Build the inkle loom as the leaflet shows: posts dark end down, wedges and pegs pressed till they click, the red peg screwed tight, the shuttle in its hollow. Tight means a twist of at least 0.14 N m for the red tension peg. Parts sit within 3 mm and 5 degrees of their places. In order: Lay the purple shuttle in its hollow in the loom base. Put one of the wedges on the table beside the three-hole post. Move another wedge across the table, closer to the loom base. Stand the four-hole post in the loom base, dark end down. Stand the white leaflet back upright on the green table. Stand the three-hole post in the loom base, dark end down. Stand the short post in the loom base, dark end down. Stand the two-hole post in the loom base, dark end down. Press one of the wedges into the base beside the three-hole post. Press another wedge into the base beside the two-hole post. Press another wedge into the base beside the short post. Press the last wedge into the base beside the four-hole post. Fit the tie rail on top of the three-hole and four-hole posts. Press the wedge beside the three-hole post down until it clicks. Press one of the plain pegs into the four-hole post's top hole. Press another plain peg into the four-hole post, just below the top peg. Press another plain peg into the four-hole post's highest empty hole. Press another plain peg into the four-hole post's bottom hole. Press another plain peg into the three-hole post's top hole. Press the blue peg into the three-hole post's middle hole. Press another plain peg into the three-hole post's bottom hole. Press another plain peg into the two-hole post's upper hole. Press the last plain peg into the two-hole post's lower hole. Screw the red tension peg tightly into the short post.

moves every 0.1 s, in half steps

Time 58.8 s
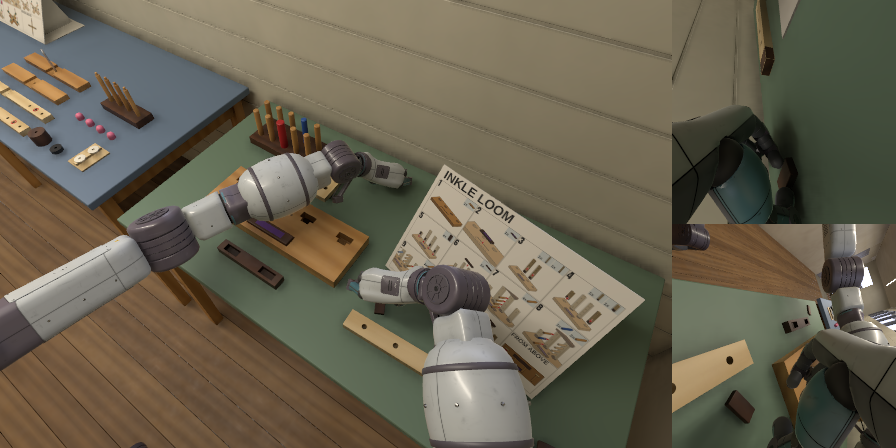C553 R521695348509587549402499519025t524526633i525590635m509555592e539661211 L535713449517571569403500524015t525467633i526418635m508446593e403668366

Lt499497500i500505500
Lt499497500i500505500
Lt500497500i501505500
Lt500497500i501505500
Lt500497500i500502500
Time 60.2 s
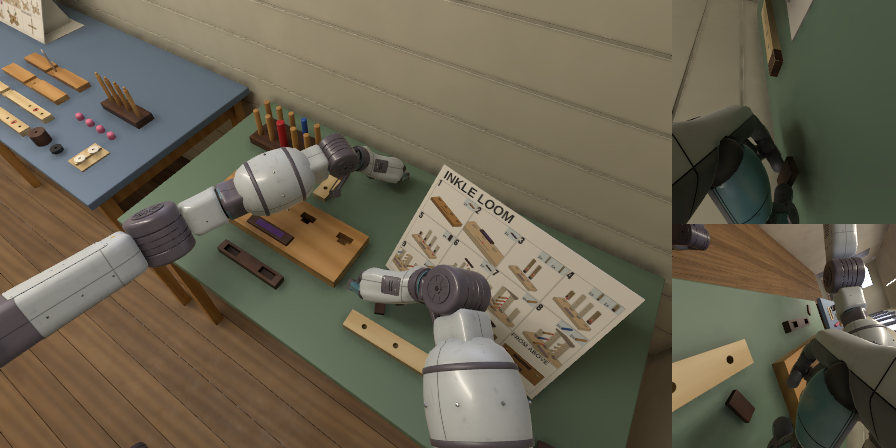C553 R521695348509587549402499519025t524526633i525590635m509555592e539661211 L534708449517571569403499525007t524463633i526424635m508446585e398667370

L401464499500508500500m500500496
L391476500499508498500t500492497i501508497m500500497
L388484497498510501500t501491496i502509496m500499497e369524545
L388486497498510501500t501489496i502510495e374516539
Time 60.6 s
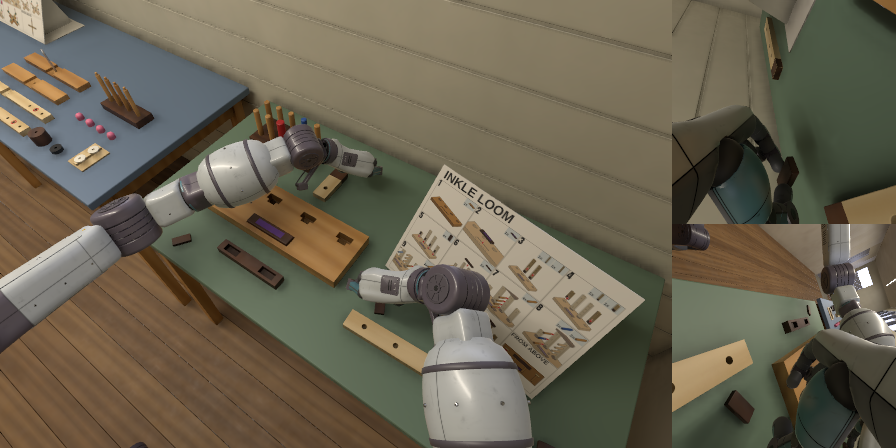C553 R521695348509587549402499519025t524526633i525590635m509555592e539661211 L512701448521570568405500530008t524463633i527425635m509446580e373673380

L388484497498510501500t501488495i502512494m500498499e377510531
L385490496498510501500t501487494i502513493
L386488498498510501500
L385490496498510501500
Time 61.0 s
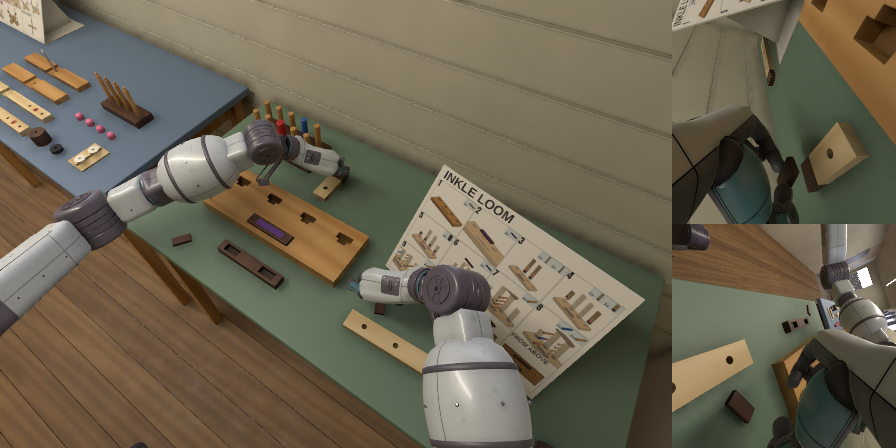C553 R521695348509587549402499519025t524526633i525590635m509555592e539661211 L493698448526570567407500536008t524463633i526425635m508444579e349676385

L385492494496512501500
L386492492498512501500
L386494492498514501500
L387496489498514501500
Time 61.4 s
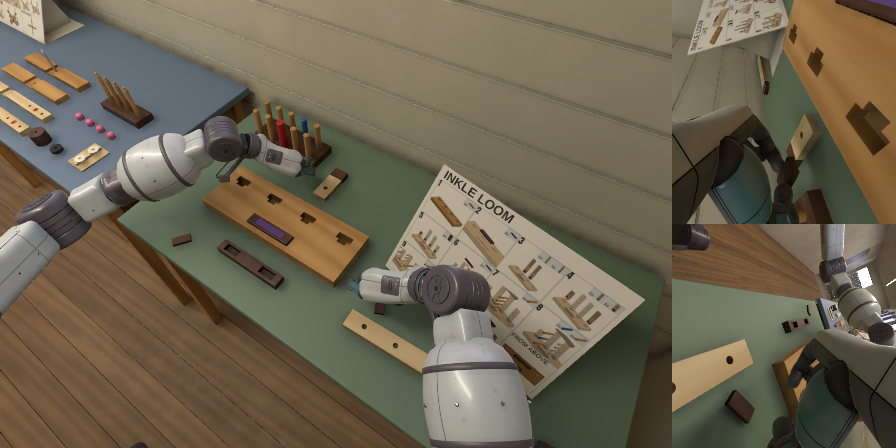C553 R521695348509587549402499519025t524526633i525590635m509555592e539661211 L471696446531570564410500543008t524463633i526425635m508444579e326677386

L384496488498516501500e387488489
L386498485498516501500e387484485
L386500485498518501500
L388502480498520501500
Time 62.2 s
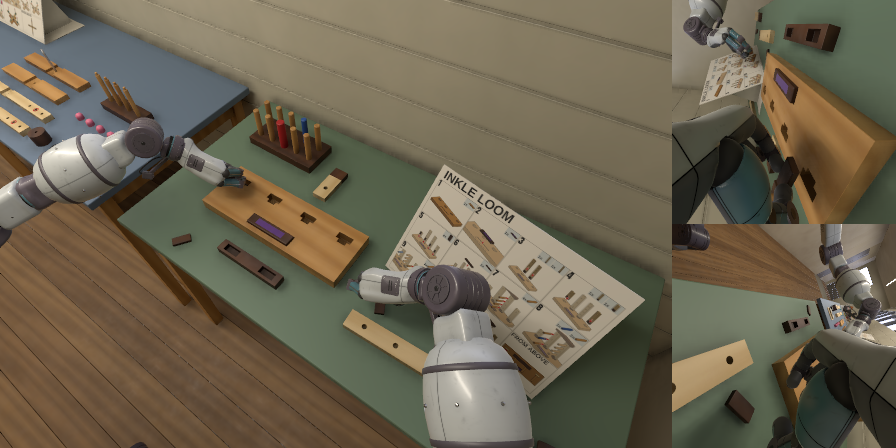C553 R521695348509587549402499519025t524526633i525590635m509555592e539661211 L423696437546570554424500565008t524463633i526425635m508444579e283672375

L391512471498524501500e412476458
L391514471496526501500e416468459
L391514471498526501500
L393520470498526501500
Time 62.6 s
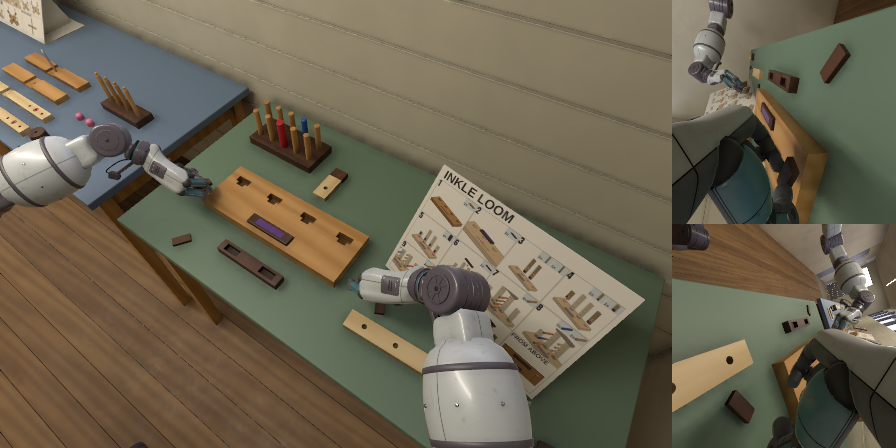C553 R521695348509587549402499519025t524526633i525590635m509555592e539661211 L402698431555571545436500577008t524463633i526425635m508444579e266666367

L395522471498526501500
L405530476498522501500
L429540482498518501500
L455546487498512501500
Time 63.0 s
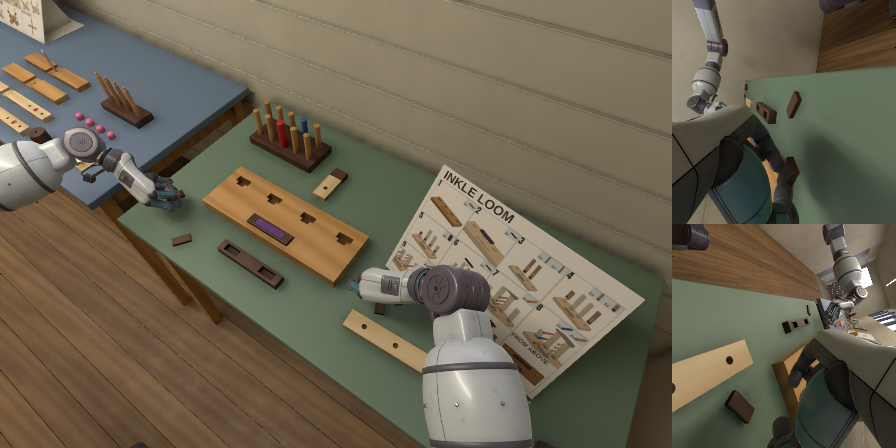C553 R521695348509587549402499519025t524526633i525590635m509555592e539661211 L384703425561571537448500586008t524463633i526425635m508444579e254660359

L479544495
L493534498t501487495i502512494
L500518500t501492497i501508496m500500499
Lt501494498i501506497
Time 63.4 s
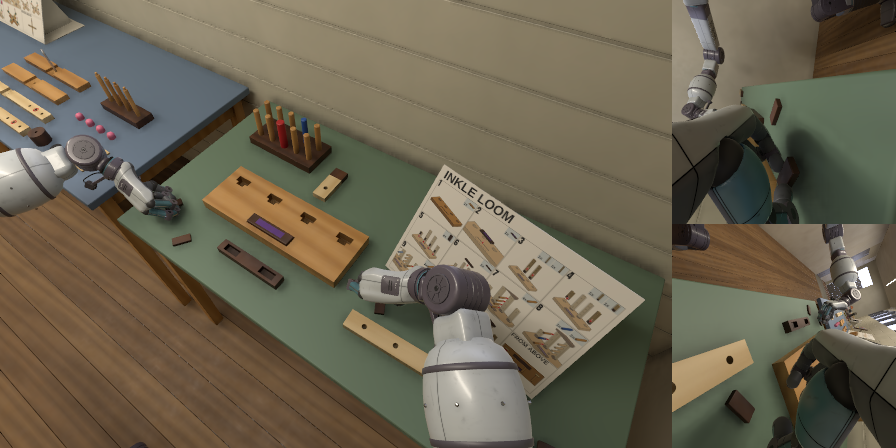C553 R521695348509587549402499519025t524526633i525590635m509555592e539661211 L381710424562571535450501587008t524463633i526425635m508444579e254661358

hold
hold
hold
L502502499
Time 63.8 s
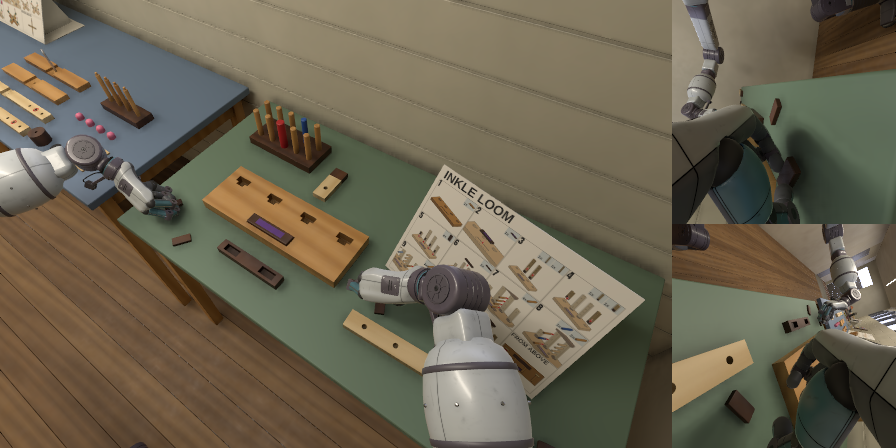C553 R521695348509587549402499519025t524526633i525590635m509555592e539661211 L381710424562571535450501587008t525463633i527425635m509444578e254661358

L501504497
L501506497
L500508500
L500508500t500493497i501506498
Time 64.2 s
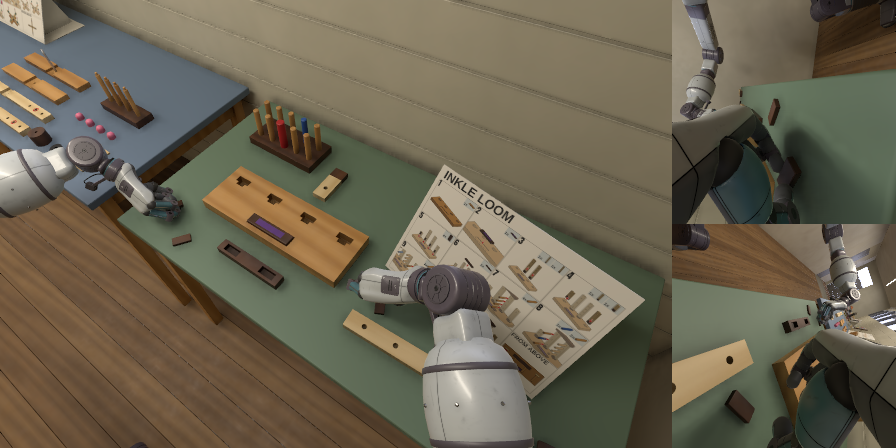C553 R521695348509587549402499519025t524526633i525590635m509555592e539661211 L381711424562571535450501587008t525463633i527425635m509444578e254661358

L500508500e501496502
L500506500t500492497i501507497
L500500500t501491497i501509497
Lt502490497i502510496
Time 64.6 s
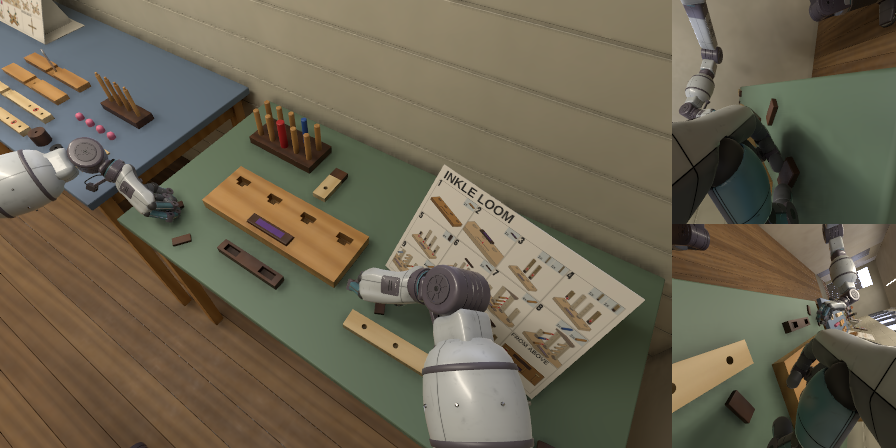C553 R521695348509587549402499519025t524526633i525590635m509555592e539661211 L381712424561571535450501587008t524463633i526425635m509444578e254661358

Lt502490496
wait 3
Lt501492497i501507497
Lt500497499i500503499
Lt500501500i500499500
hold
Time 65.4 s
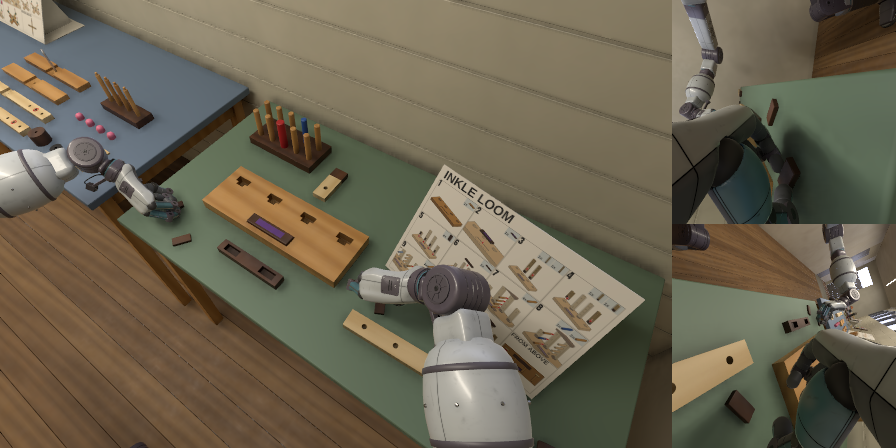C553 R521695348509587549402499519025t524526633i525590635m509555592e539661211 L381712424561571535450501587008t524463634i527425636m509444578e254661358

Lt500501500i500499500
Lt500502500i500499500
Lt501504500i500497500
Lt501508501i499491499m500501504
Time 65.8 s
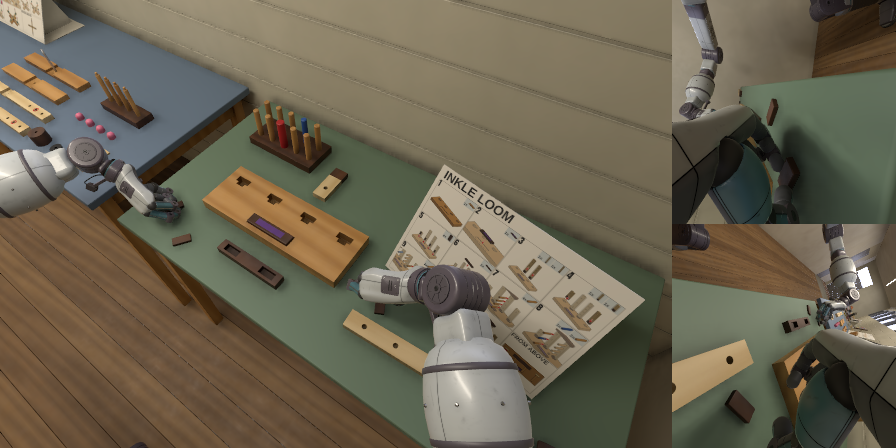C553 R521695348509587549402499519025t524526633i525590635m509555592e539661211 L381712424561571535450501587011t524465633i527423636m509444578e254661358

Lt500509501i498489499m500501507
Lt500508501i498489499m500500507
Lt500503499i499494500m500500507
Lt500500499m500500507
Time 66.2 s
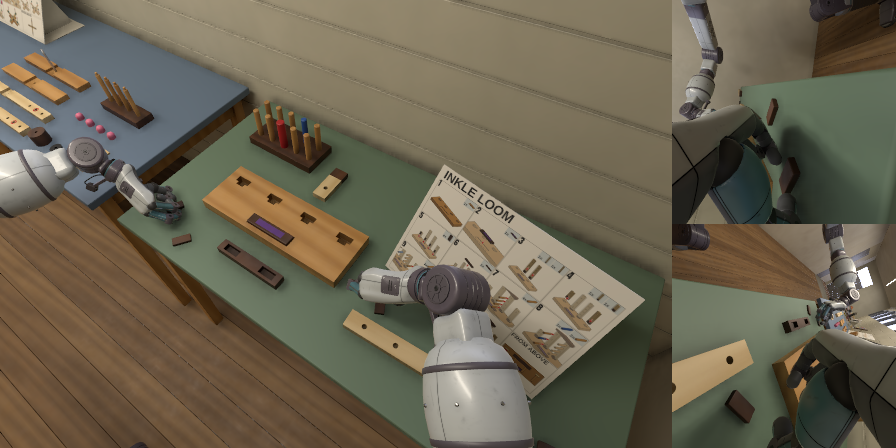C553 R521695348509587549402499519025t524526633i525590635m509555592e539661211 L381712424562571535450501587027t524475634i525411635m508445586e254661358

Lm500501506
Lm500501505
hold
hold
R491496486 L500484500
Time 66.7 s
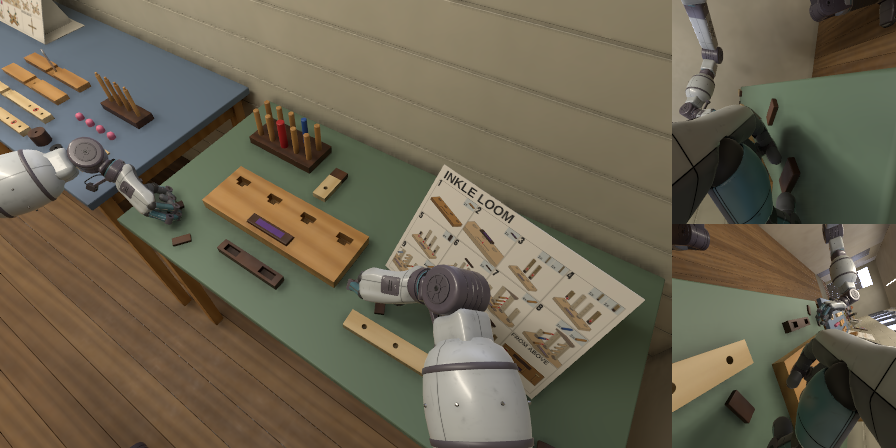C553 R521695348509587549402499519025t524526633i525590635m509555592e539661211 L381712424562571535450501587025t524474633i525411635m508446593e254661358

R481492471 L500468500
R467486452 L500446500
R460482440 L500438500
R452480430e498478432 L500436500
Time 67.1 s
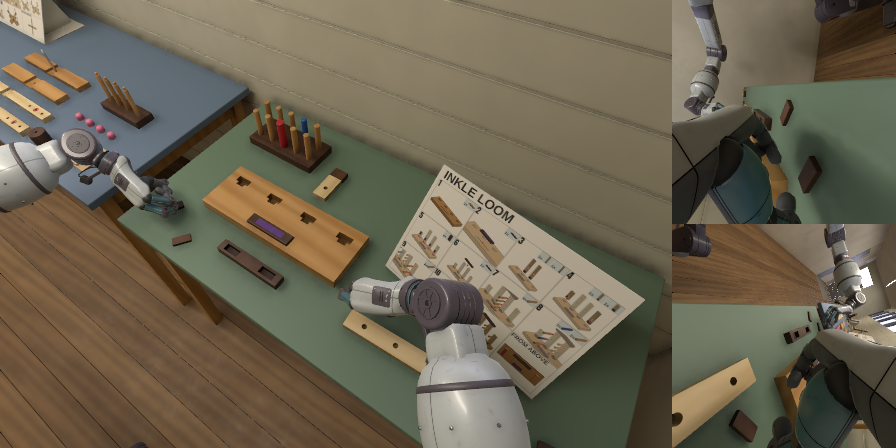C553 R515692340509587549402499519025t524526633i525590635m509555592e539660203 L381703424562571535450501587025t524474633i525411635m508446593e253658358

R452480428e496474427 L500446500
R455480436e495476440 L500458500
R463484446e494482449 L500470500
R473490461 L500486500
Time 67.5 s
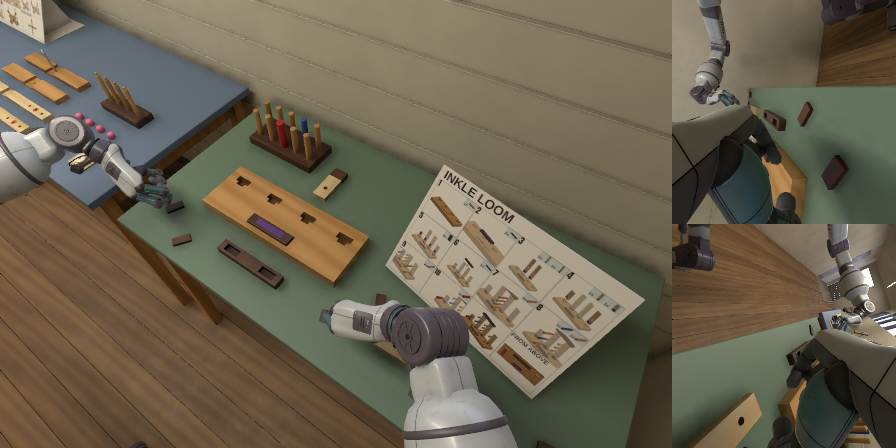C553 R507689328509587549402500520025t524526633i525590635m509555592e538655190 L381694424561571535450501587025t524474633i525411635m508446593e253656359

R481494473
R491496486
hold
hold
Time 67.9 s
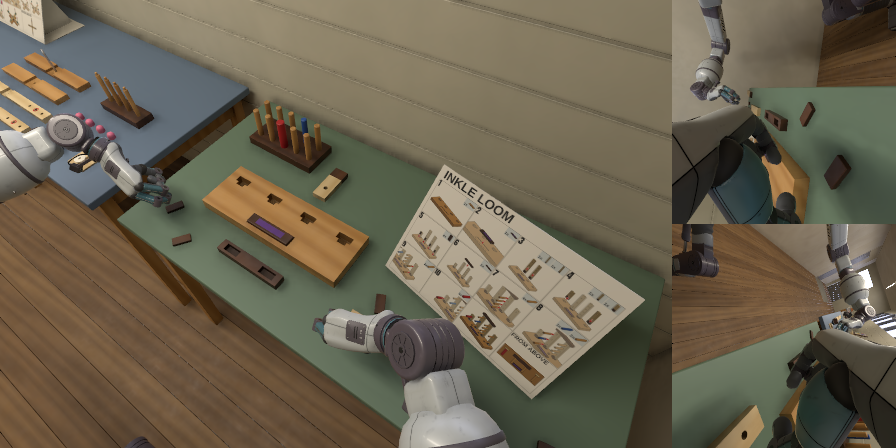C553 R504687323509587549402499519025t524526633i525590635m509555592e537654186 L381693424562571535450501587025t524474633i525411635m508446593e253656359

hold
B504500500
B514500499
B530499498
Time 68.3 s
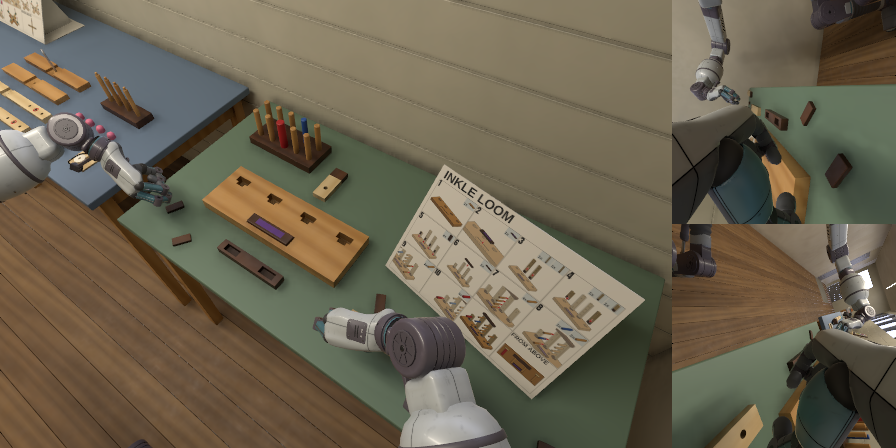C553 R504687324509587549402499519025t524526633i525590635m509555592e538654188 L381693424562571535450501587025t524474633i525411635m508446593e254656360

B545499497
L507508508 B556498496
B562498496
B562498496
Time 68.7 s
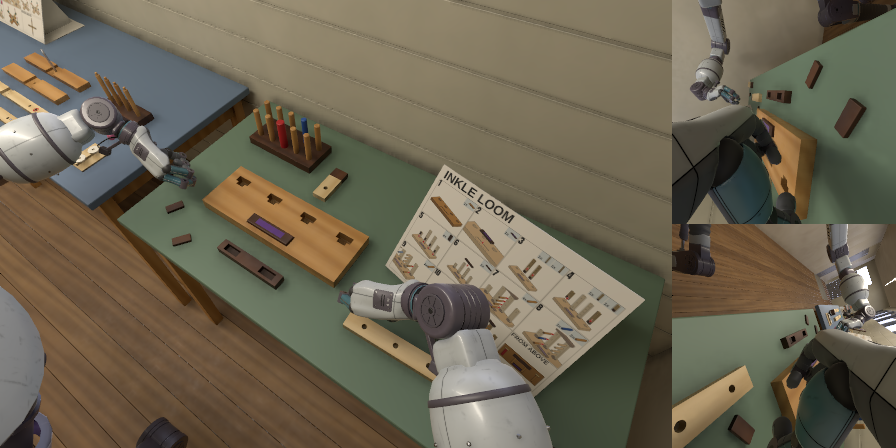C553 R519688340509587549402499520025t524526633i525590635m509555592e550654203 L397693442562571534451501587025t524474633i525411635m508446593e268656378

B557499496
B546499497
B532500498
R496496495 B515500499
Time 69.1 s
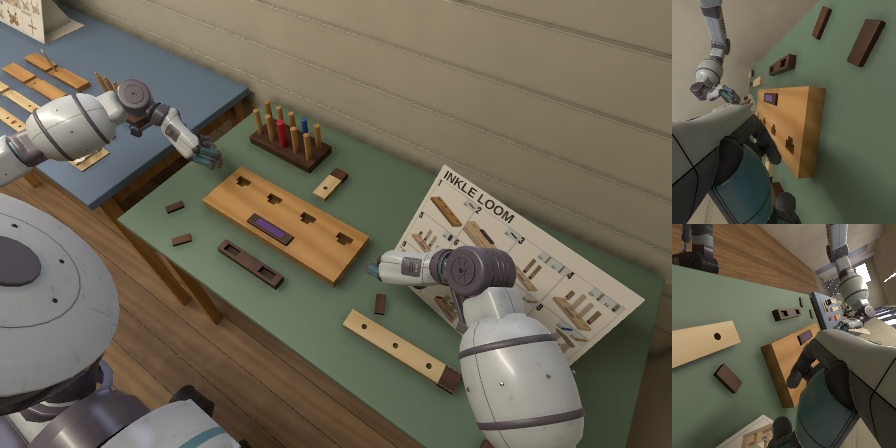C553 R532688355509587548402499521025t524526633i525590635m509555592e562654217 L411694458562571533452501588025t524474633i525411635m508446593e281656395

hold
hold
hold
hold
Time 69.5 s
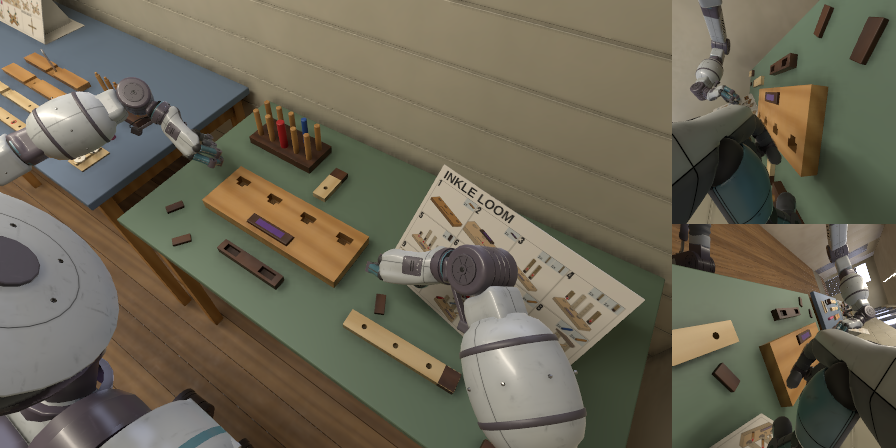C553 R531687354510587549402499521025t524526633i525590635m509555592e562654217 L410693457562571533452501588025t524474633i525411635m508446593e281656395

hold
hold
hold
hold
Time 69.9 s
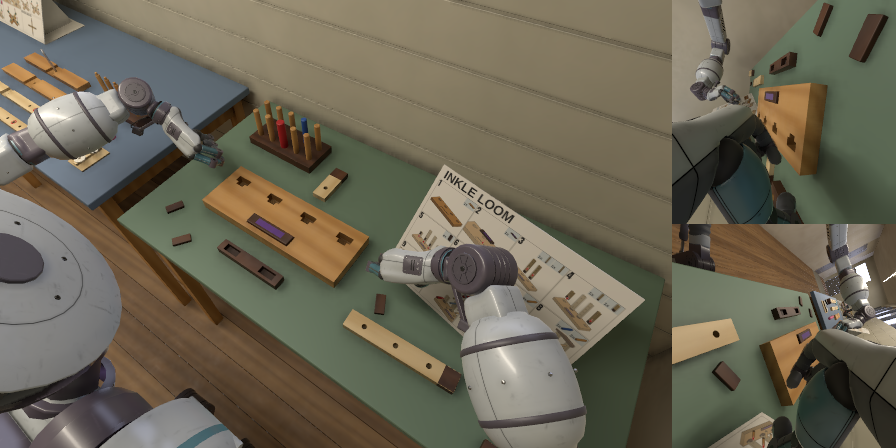C553 R532687355509587549402499521025t524526633i525590635m509555592e562654217 L411693458562571533452501588025t524474633i525411635m508446593e281656395

hold
hold
Li500499501
Lt500504507i498493509
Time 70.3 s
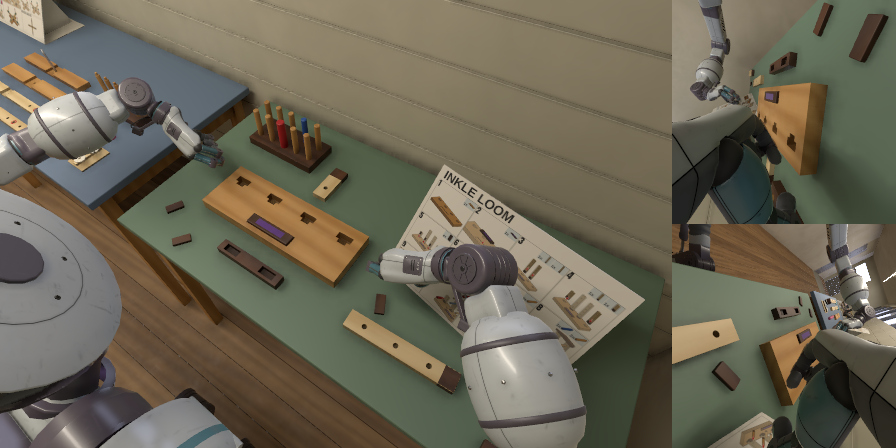C553 R532687355509587549402499521025t524526633i525590635m509555592e562654217 L411693458562571533452501588025t524474634i525410636m508446593e281656395

Lt500517517i497479518
Lt501528519i497467516
Lt501533512i499470508
Lt499524503i500485501
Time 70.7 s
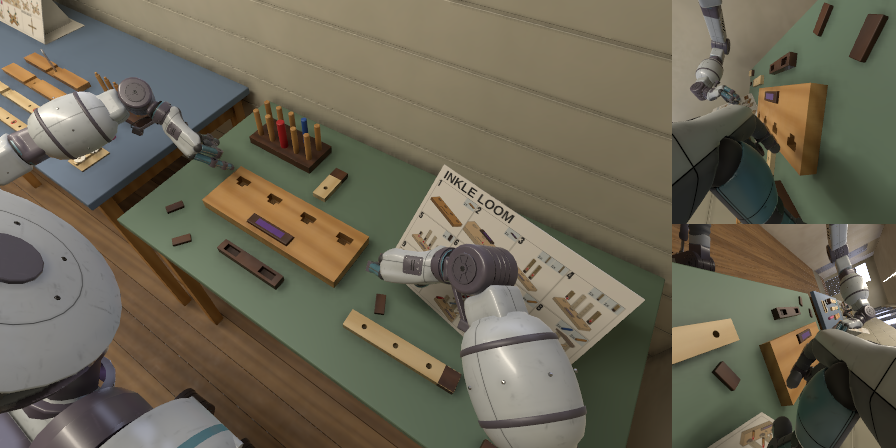C553 R532687355509587549402499521025t524526633i525590635m509555592e562654217 L411693458562571533452501588075t525505654i521374654m508446593e281656395

Lt497512499i501494499
Lt497505498i500498499
Lt498502499
hold
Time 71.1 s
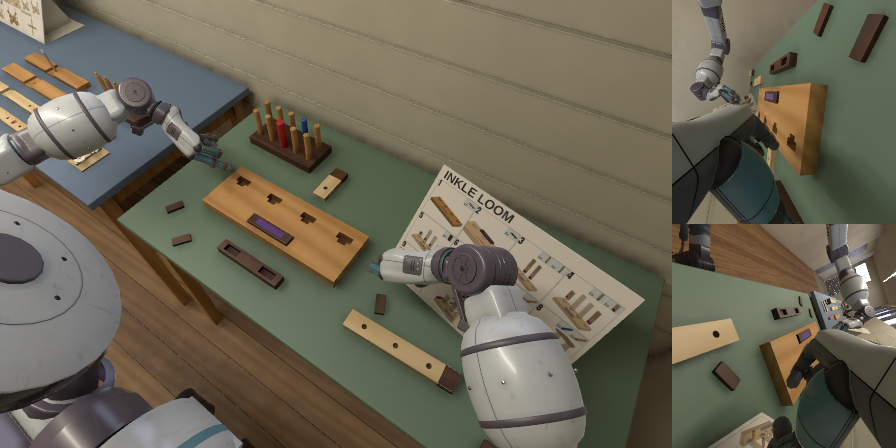C553 R532687355509587549402499521025t524526633i525590635m509555592e562654217 L411693458562571533452501588085t522513652i522371653m508446593e281656395

hold
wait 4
L517490500496498500500t500492501i500510502
L537478501489494498500t500489501i500513502
L563466502480490497500t500487501i500515502
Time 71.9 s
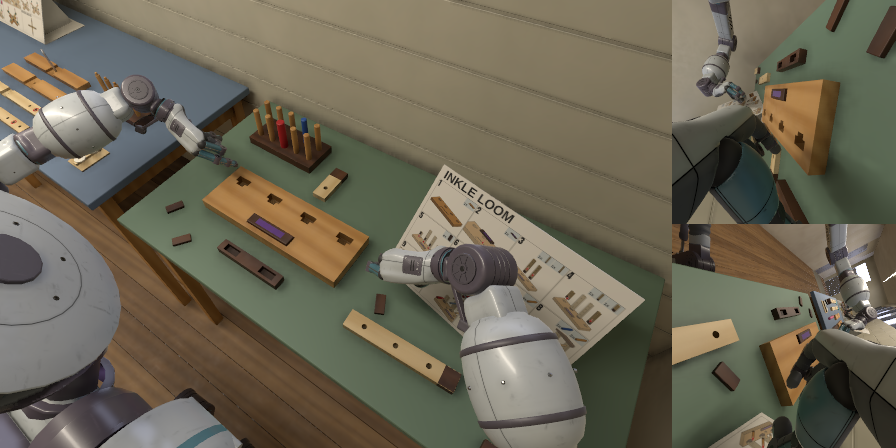C553 R532687355510587549402499521025t524526633i525590635m509555592e562654217 L415690458562572531450506586071t522505653i522381654m508446593e284658397

L577458505475488496500t499488500i500512500
L591450504473486495500t499489500i500511500
L598446504471484496500t500489500i500511500e576530544
L599444503468484495500t500489500i500511500e581520544
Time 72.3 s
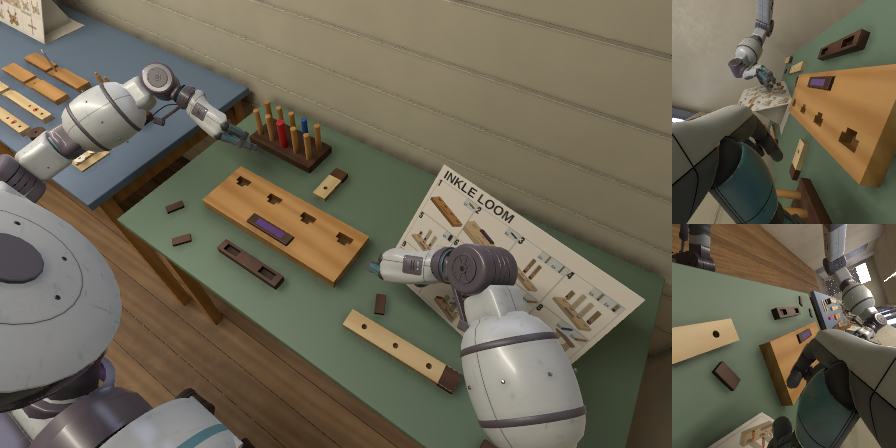C553 R532687355510587549402499521025t524526633i525590635m509555592e562654217 L434681458561576522442523578050t522492653i522395655m508446593e298666405

L599442503468484495500t500489500i500505500e579516541
L601448503468484495500t500495500i500505500e582516537
L606456499468484495500t500497500e584514535
L609468493467484497500i500503500e583510533
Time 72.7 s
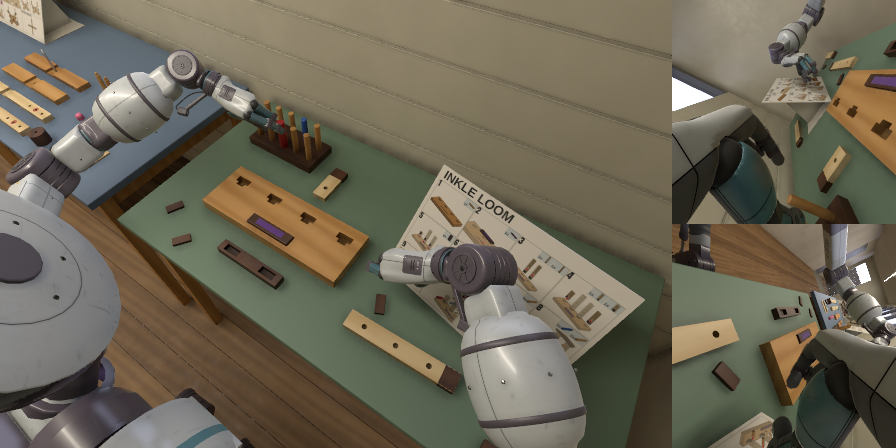C553 R532687355510587549402499521025t524526633i525590635m509555592e562654217 L454671458561579511435541564040t522484653i522402655m508446593e315669414

L611478488466484500500t500490499i501510499m500500497e583510529
L611486484466486500500t500498500i499500500m500499500e584510524
L613490481466486500500i500498500e585508522
L612498479465486503500m500500502e584510518
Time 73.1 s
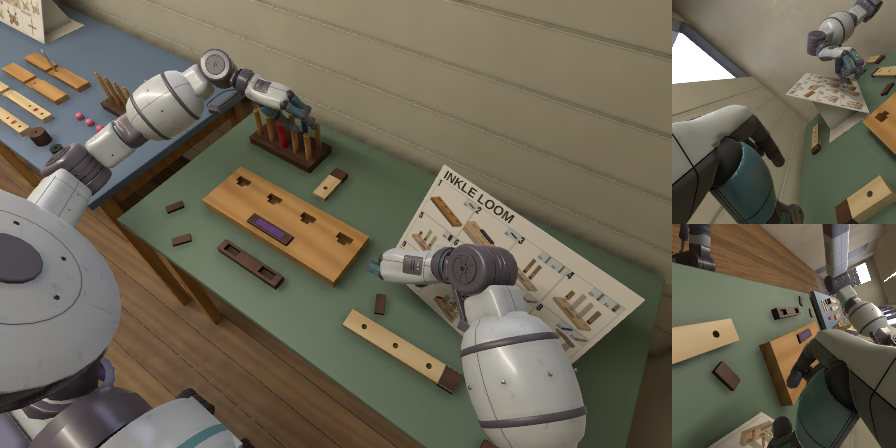C553 R532687355510587549402499521025t524526633i525590635m509555592e562654217 L477668454559581497429554546036t521481653i521403654m508445593e333670419

L611504478465486504500i500498500e582508514
L610508476465484504500e579508511
L608512474463484505500e575508506
L605518471463484505500e572510503
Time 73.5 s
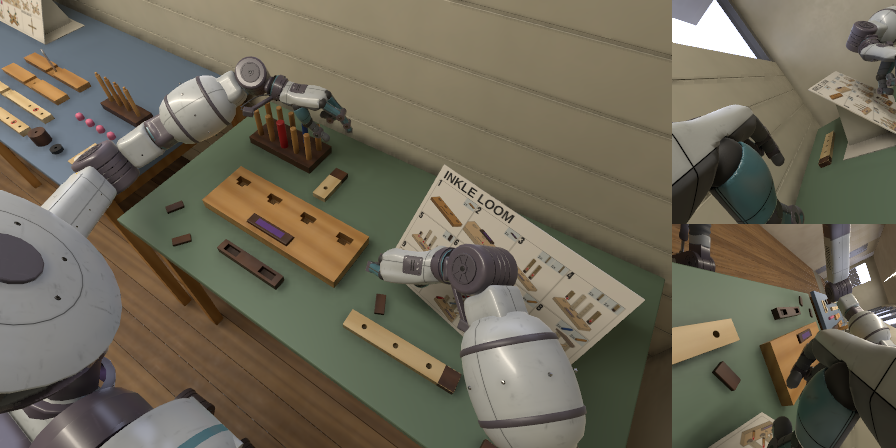C553 R532687355510587549402499521025t524526633i525590635m509555592e562654217 L499669449556581481423559524037t521482653i521402654m509446593e350671422

L601522473465482504500e566508501
L598526470467480504500e559510499
L593526469468480506500e557508498
L589530469466480506500e554506497
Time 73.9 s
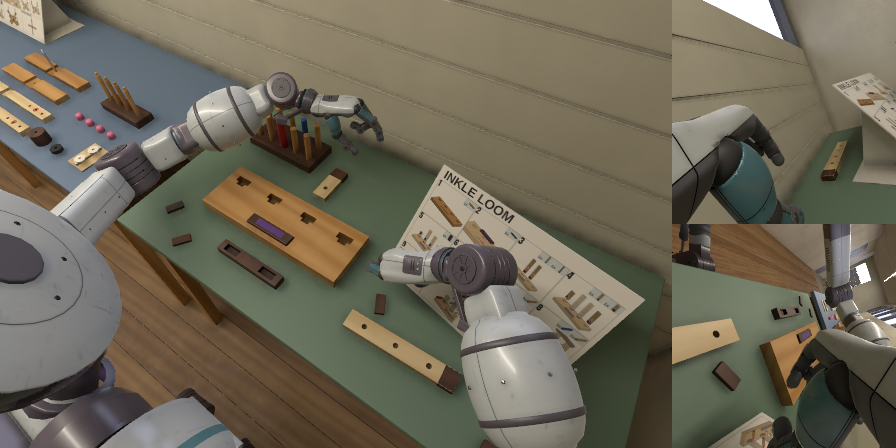C553 R532687355510587549402499521025t524526633i525590635m509555592e562654217 L518674442555577469419558500037t521482653i521402654m509446593e363672422

L587534470466478506500e552504496
L584538468469478507500e547502495
L580538468469478507500e545498496
L575540467469478507500e544494496
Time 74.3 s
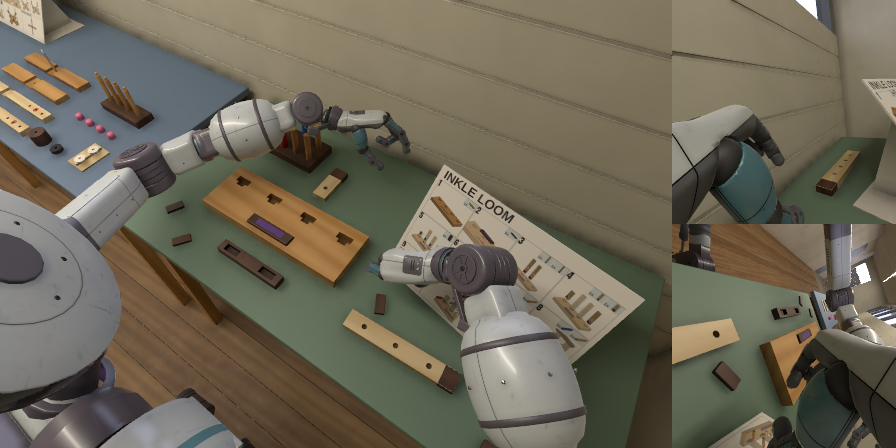C553 R532687355510587549402499521025t524526633i525590635m509555592e562654217 L533679436556573461417552479037t521482653i521402654m509446593e374672422

L575540466469476507500e542488497
L573542466469476509500e544484498
L571542467469476509500e544476498
L571544467469476509500e551468498
